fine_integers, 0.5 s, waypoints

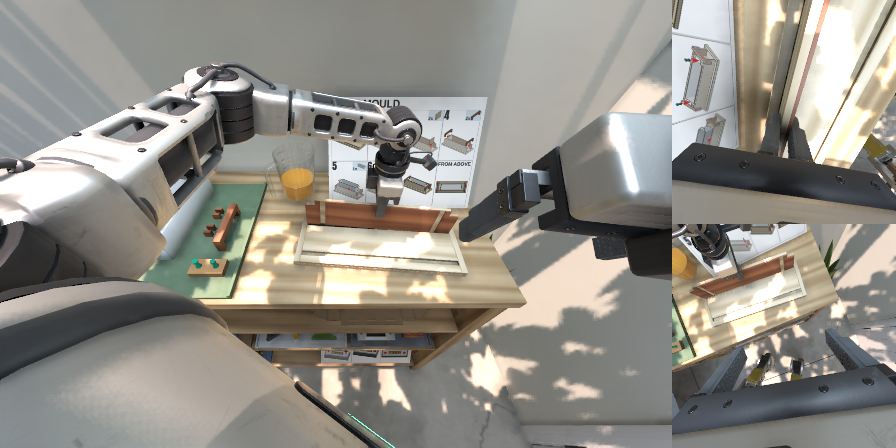R 313 -58 318, 38 14 -91, 34 -94 0, 110. L 509 146 87, 0 4 -100, -90 -43 -1, 12. Base. Head 30 48. Camera 108 40 480, 58 34 -74, 50 -87 0
31338,-5756,31821,-29596,-5269,-6271,11000,50893,14568,8666,-26337,16579,334,1165,0,0,0,5248,8380

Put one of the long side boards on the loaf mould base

31322,-5764,31825,-29595,-5270,-6276,11000,51075,14511,7887,-26504,16640,-41,0,-2,0,-2,5246,8378
